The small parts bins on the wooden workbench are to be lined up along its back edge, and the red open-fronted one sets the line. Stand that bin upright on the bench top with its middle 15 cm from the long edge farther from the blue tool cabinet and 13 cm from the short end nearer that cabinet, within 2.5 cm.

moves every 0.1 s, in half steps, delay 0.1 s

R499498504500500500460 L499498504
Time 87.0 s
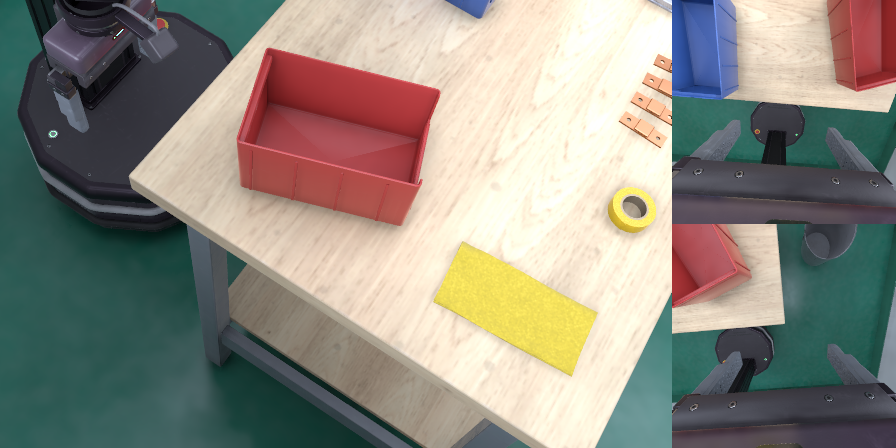C564 R456701387500600500445500416110e387616414 L514687462500600500445500416110e521614536

R507500503500500498460
R520504500497498497460e518492500
R544510496496494491500e528492496
R571514495495490485460
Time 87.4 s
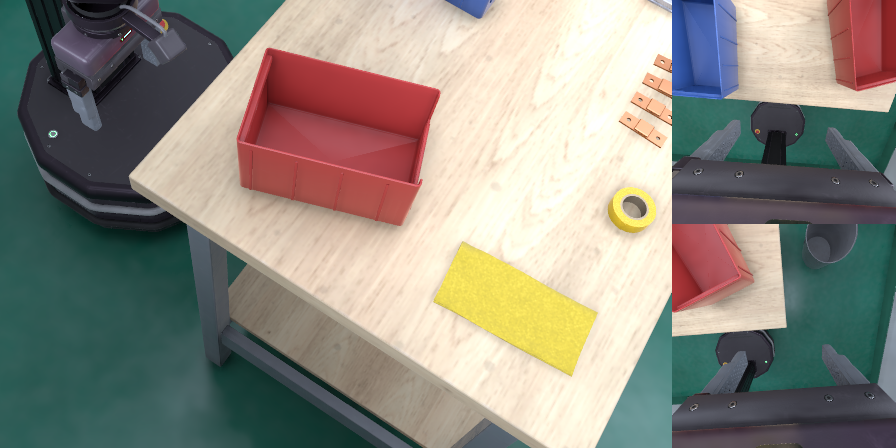C564 R460702387502600499446500416089e389615414 L514687462500600500445500416110e521614536

R585516493491486479465
R590518492490482474500
R589520493490482472500
R587522493490482472500
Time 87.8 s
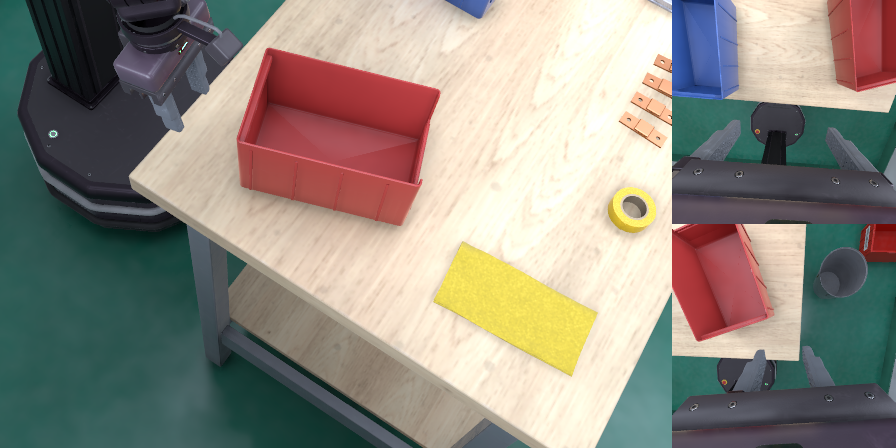C564 R479707385519598495457503410046e395617411 L514687462500600500445500416110e521614536

R589524493489482470500
R589524493489482470500
R583524494490482474500
R571524497491486479500
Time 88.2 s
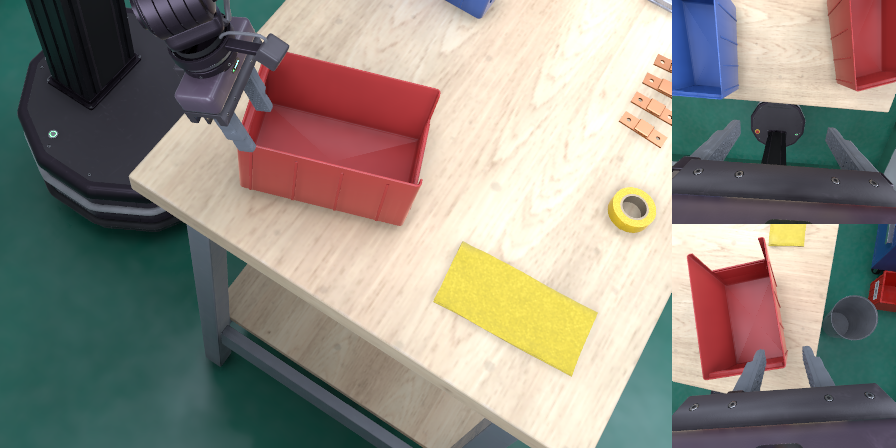C564 R498713383540591492470505405046e400622407 L514687462500600500445500416110e521614536

R553522498493492485500
R533516499495494489500
R515508501
R502502502
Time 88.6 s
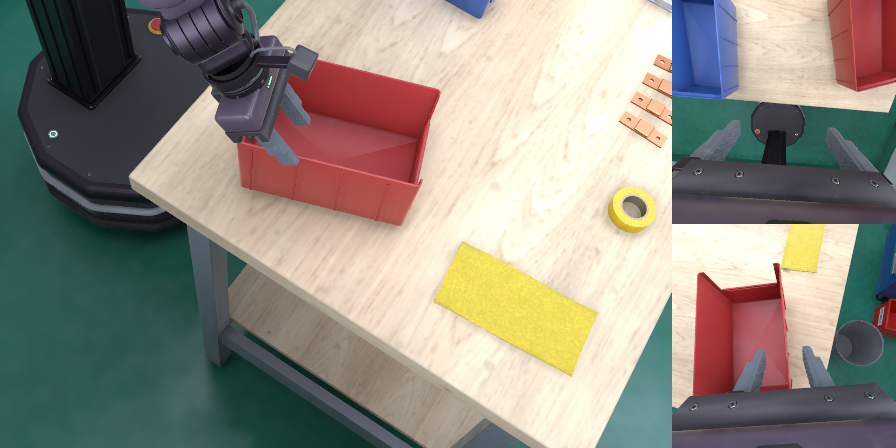C564 R508718382549587492477503403046e406626404 L514687462500600500445500416110e521614536

hold
hold
hold
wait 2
R499496504
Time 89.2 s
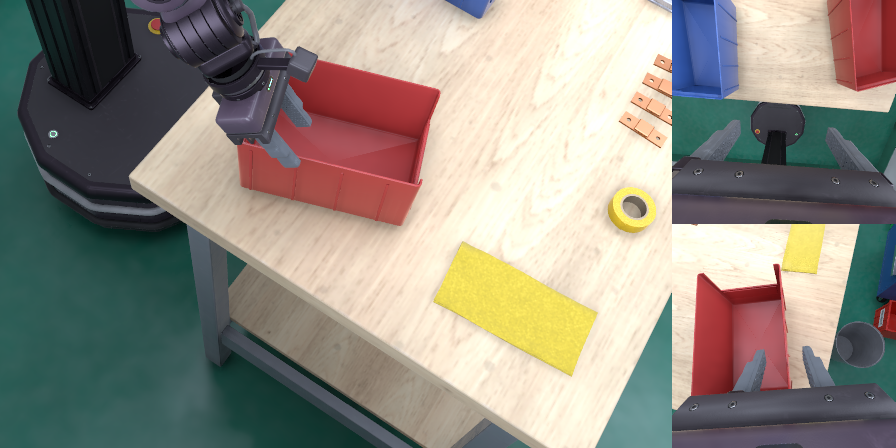C564 R509718382549587491477504403046e406626404 L514687462500600500445500416110e521614536

hold
R499496504
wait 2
R505508503
R513522503
R523540501
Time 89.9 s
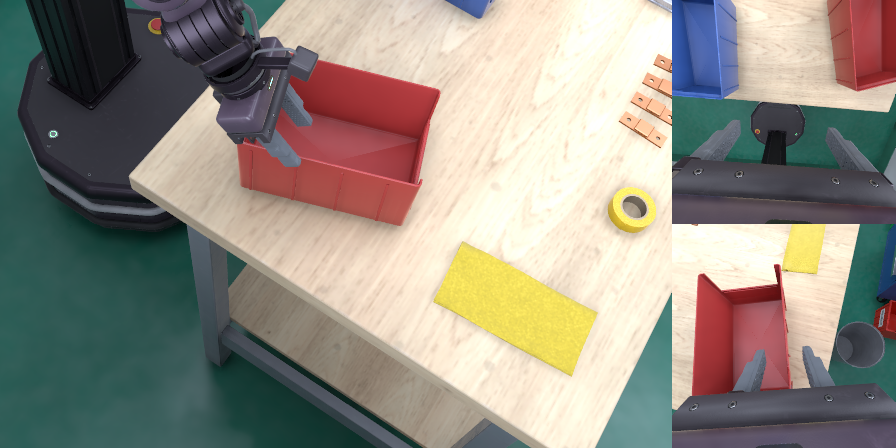C564 R509718382549587491477503403046e407626404 L514687462500600500445500416110e521614536

R530554497
R530556497
R526546498500500498460
R518532500500500498460
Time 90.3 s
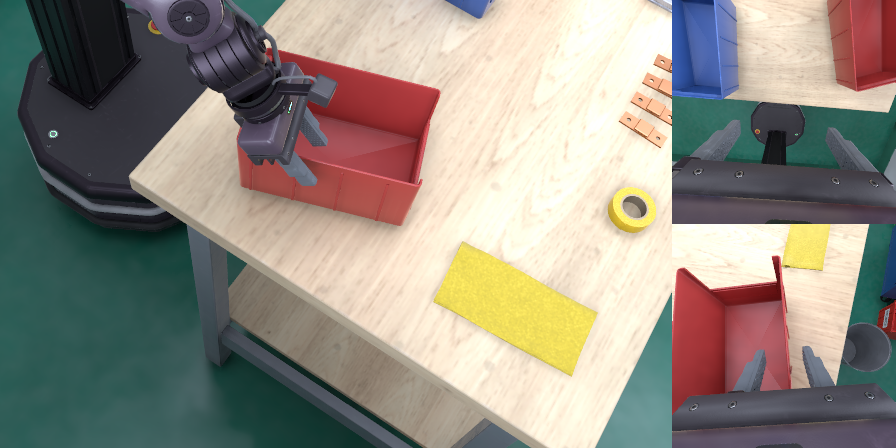C564 R515730381549587492477504403046e417630403 L514687462500600500445500416110e521614536

R510518500498500500460
R504506501
hold
R499498504500500498462
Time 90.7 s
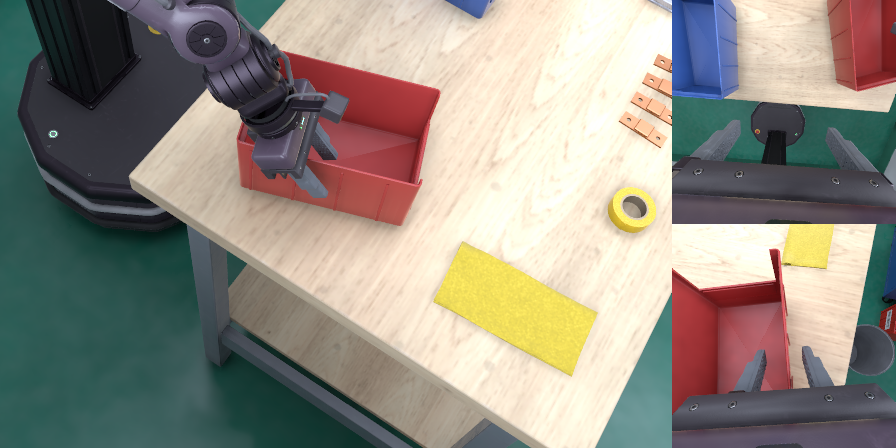C564 R518735381549587491477503403038e421633402 L514687462500600500445500416110e521614536

hold
hold
R498496502
R498490502
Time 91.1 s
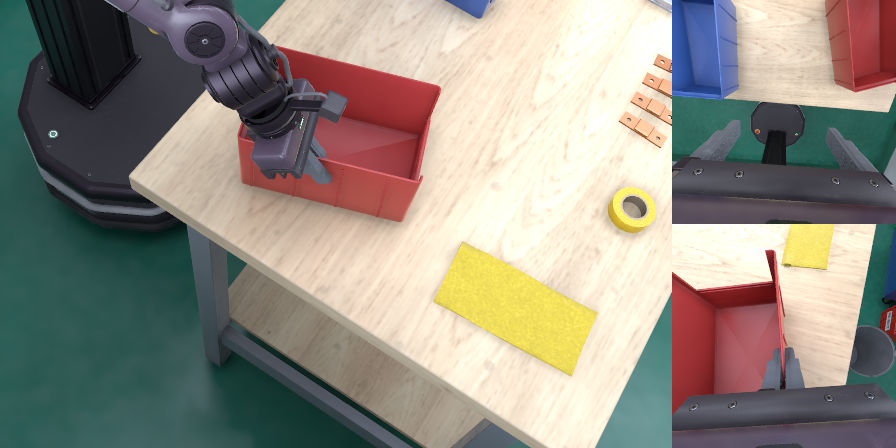C564 R518735381550586491477503403003e421633402 L514687462500600500445500416110e521614536

R500482502
R500468502
R501460504502500500500
R499460504
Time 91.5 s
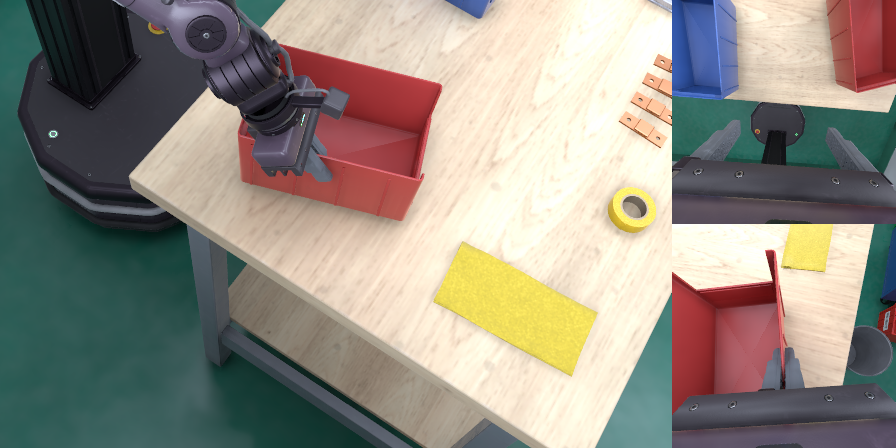C564 R518732381549587491477503403003e420632402 L514687462500600500445500416110e521614536

R499468504
R499480504
hold
hold
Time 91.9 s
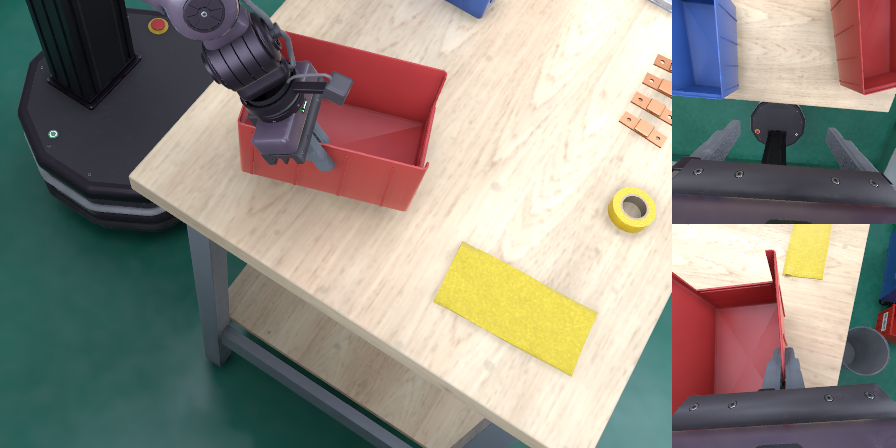C564 R518726381549587491477503403003e418629403 L514687462500600500445500416110e521614537

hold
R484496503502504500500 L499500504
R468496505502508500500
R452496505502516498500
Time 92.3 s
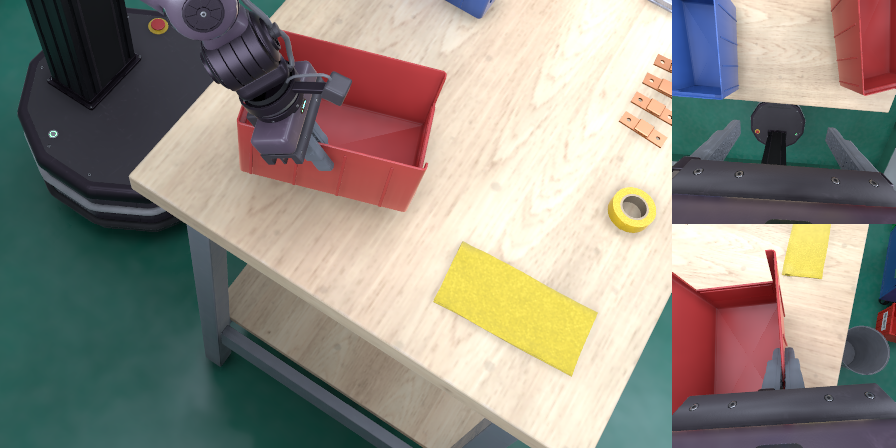C564 R517726381549587490476503403003e417629403 L514687462500600500445500416110e521614536

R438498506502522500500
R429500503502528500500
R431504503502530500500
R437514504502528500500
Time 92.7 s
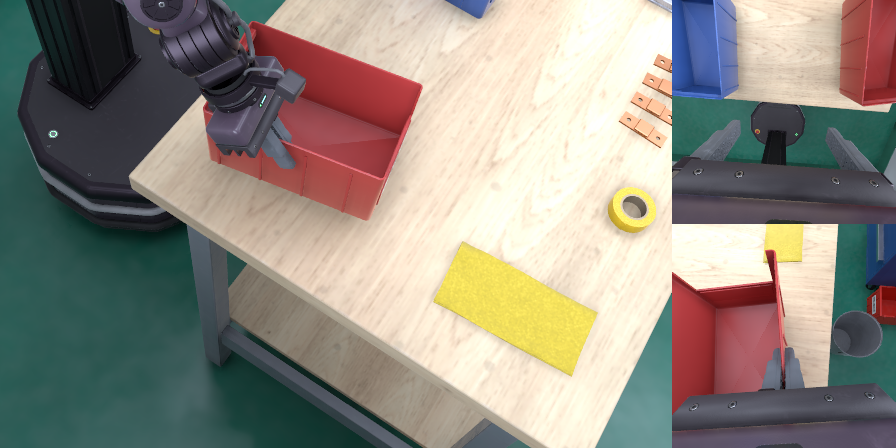C564 R505727381547586482460503408003e406630402 L514687462500600500445500416110e521614536

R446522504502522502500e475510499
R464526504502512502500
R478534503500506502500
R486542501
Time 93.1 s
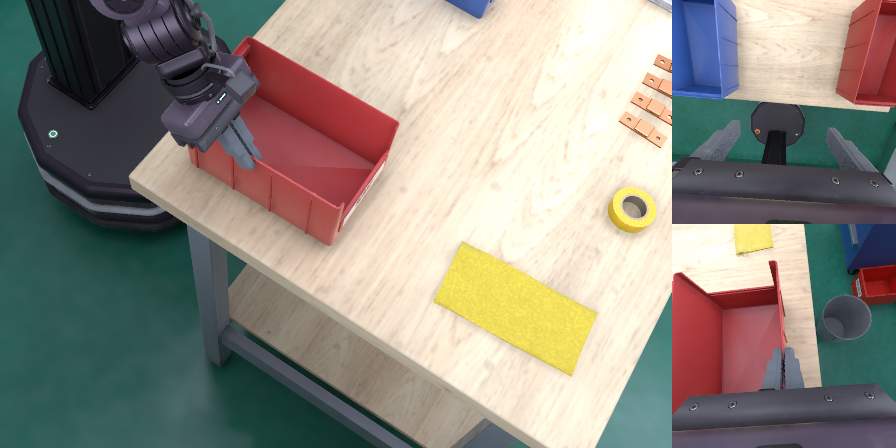C564 R494728381545586476446504416002e398632402 L514687463500600500445500416110e521614536

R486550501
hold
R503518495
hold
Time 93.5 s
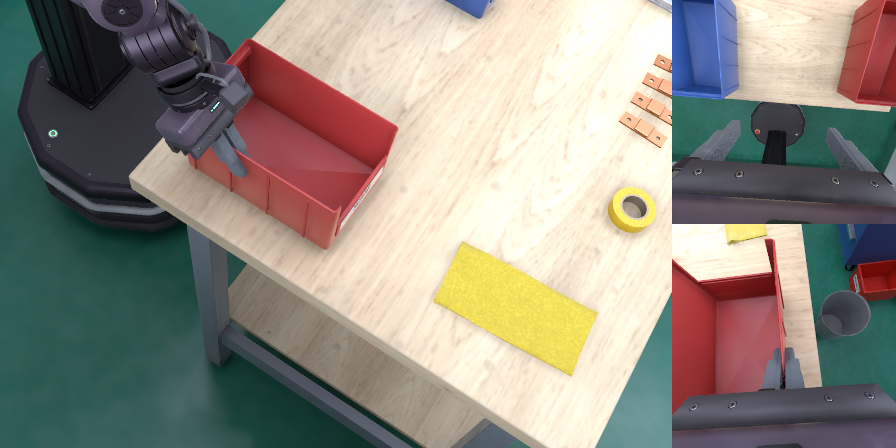C564 R493735381543587475445503417003e399634401 L514688462500600500445500416110e521614536

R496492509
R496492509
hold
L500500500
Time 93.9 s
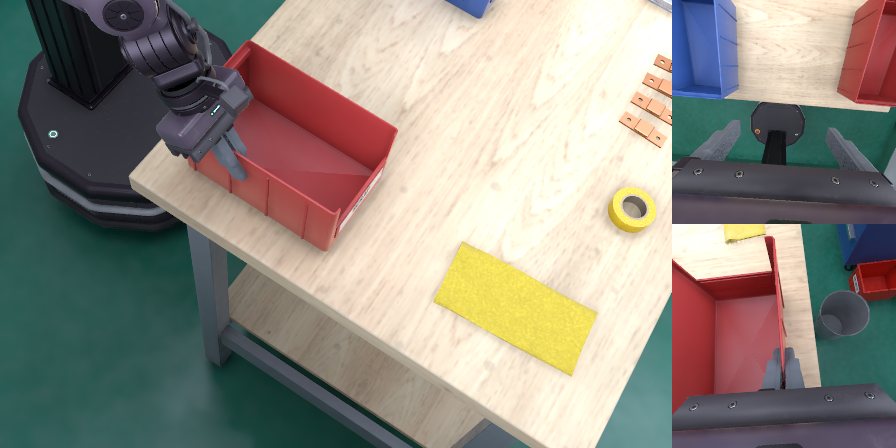C564 R492735381543587474445503417003e399634401 L514687462500600500445500416110e521614537

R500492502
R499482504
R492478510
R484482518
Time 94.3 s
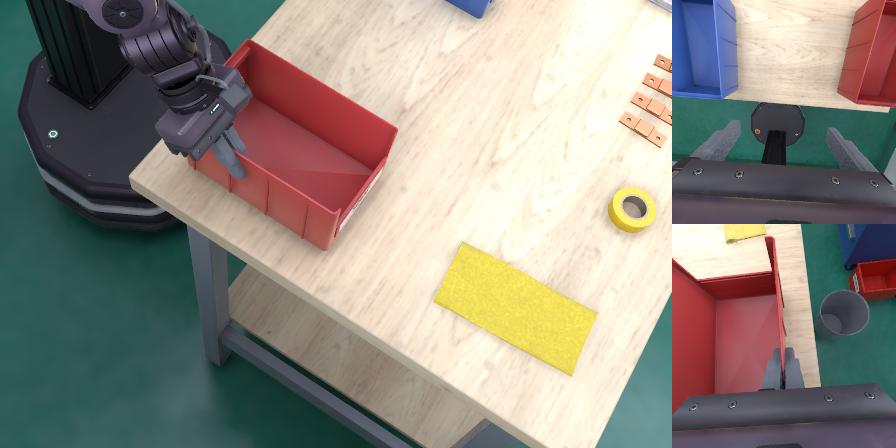C564 R492734381543587475445503417003e398633402 L514687462500600500445500416110e521614536

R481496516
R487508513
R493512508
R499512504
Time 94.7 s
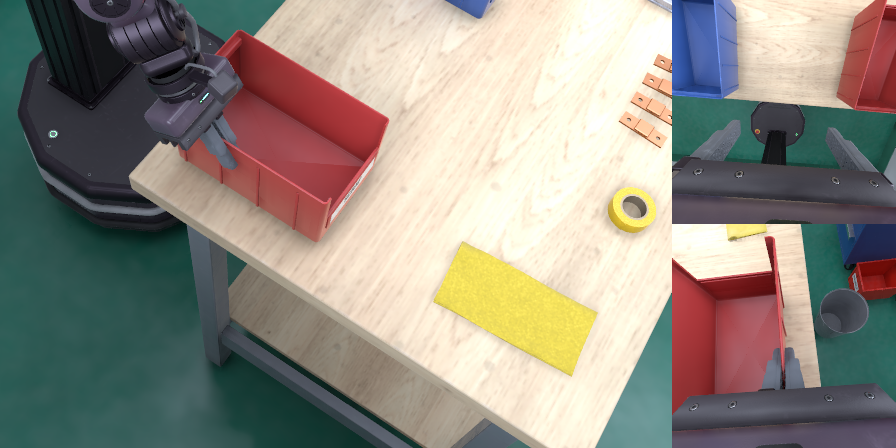C564 R489733383543587474445503417003e394634402 L513687462500600500445500416110e521614536

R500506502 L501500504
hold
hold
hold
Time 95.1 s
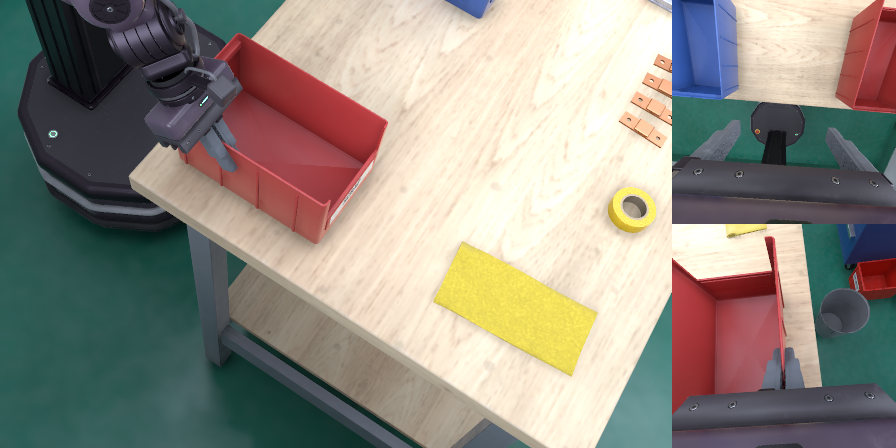C564 R489735383543587474445503417003e395635402 L514687462500600500445500416110e521614536

R499504504502500500539
hold
hold
hold
R498502502
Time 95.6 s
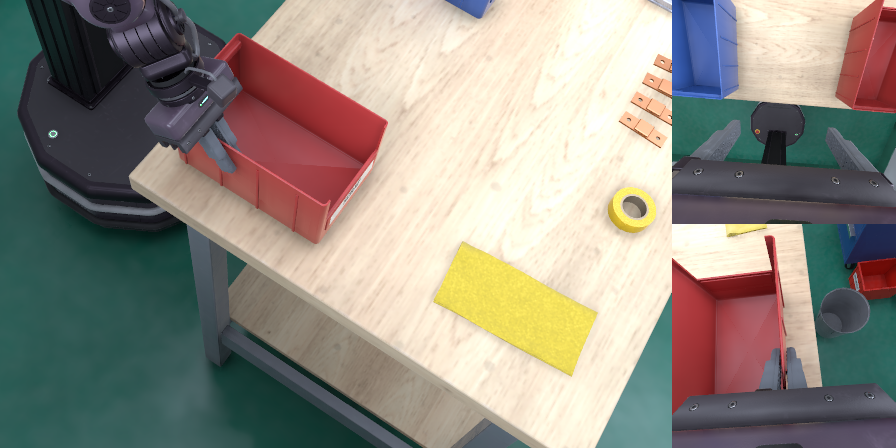C564 R489735384543587475445503417014e395635401 L514687462500600500445500416110e521614536

hold
hold
hold
R499496504500500500540
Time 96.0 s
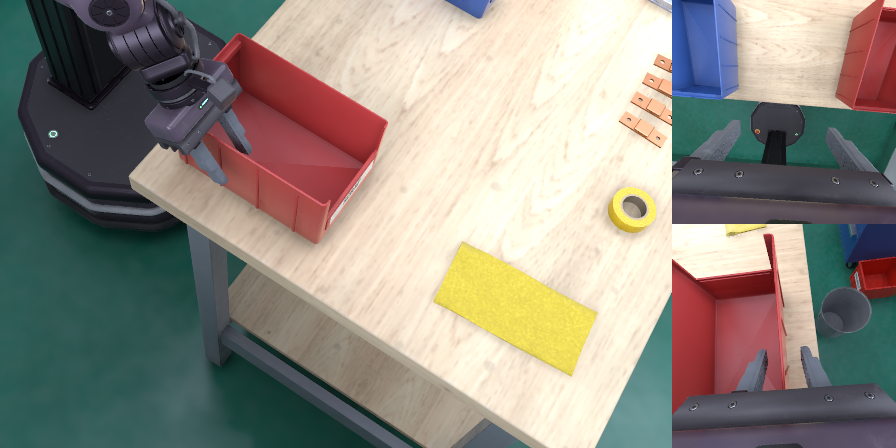C564 R489736383543587475445504417042e395635401 L514687462500600500445500416110e521614536

R498488502500500500540
R498474502498500500540
R498452502498500500540
R500432502500500500540
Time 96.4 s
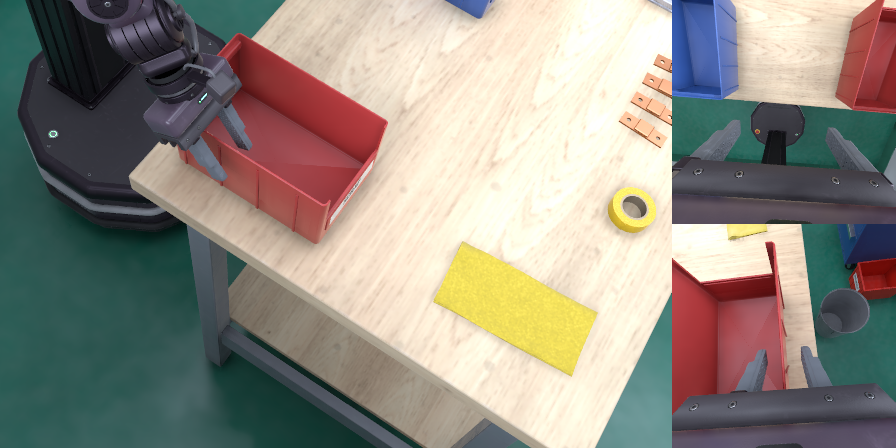C564 R489732384543587475445503417050e393634402 L514687462500600500445500416110e521614536

R500418502500500500540
R498412502500500500538
R497418503
R497426505
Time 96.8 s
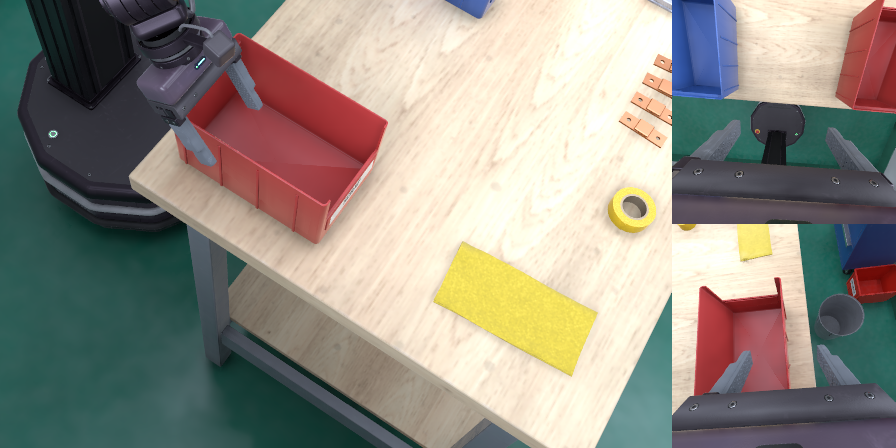C564 R489714383544586475445504416090e388631405 L514687462500600500445500416110e521614536

R497442505
R498462502
R498480500
hold
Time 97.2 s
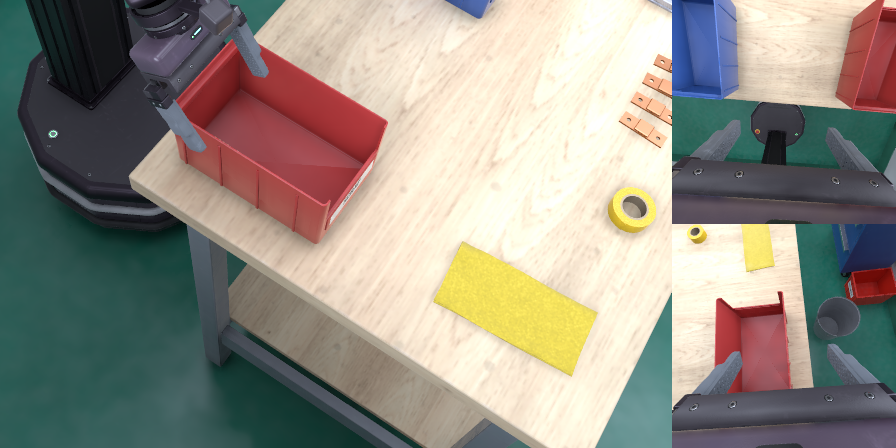C564 R488703384543587475445504417109e385628407 L514687462500600500445500416110e521614536

hold
hold
hold
hold
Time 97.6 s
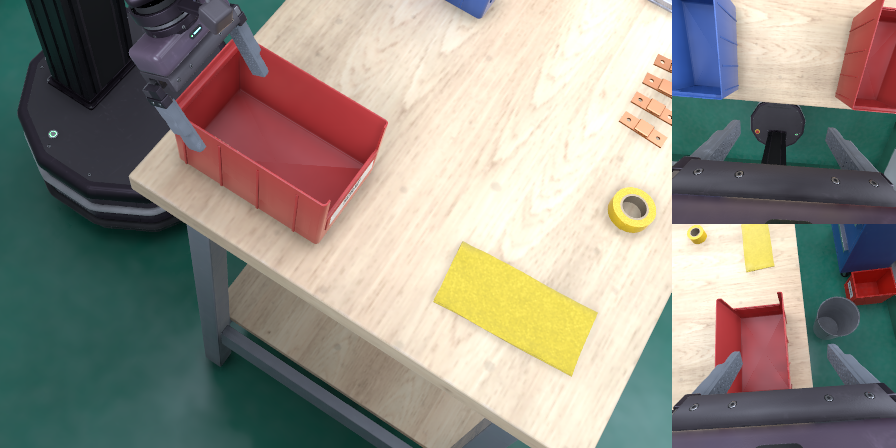C564 R488703383543587475445504417109e385627407 L514687462500600500445500416110e521614536

hold
hold
hold
hold
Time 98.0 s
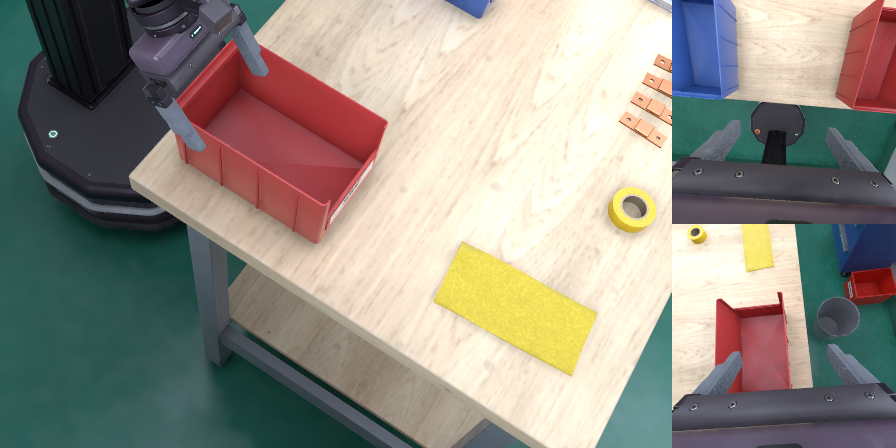C564 R488703383543587475445503417109e385627407 L514687462500600500445500416110e521614536

done
